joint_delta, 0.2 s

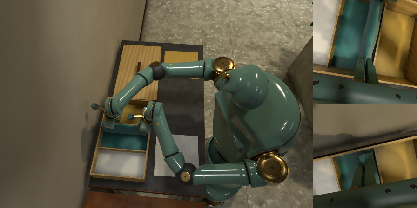R joints 97 22 -75 67 99 -111 97, 691 -187 896, 28 -13 -95, -32 -95 4, 5. L joints 86 -9 -69 80 88 -119 99, 539 -135 896, 34 -15 -93, -33 -94 4, 4. Torso joints 212. Base. Camera 574 370 1958, -12 -50 -86, -97 23 0

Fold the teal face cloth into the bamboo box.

R499470490469488499500498 L484525506521490518486497 B500500500
